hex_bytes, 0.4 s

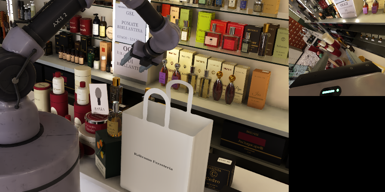R -26 403 1299, -44 61 66, 89 38 24, 70. Camera 780, 2 38 93, 100 -5 0

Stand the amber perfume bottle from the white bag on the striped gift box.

7C8A9B7725C06EAA1D73C
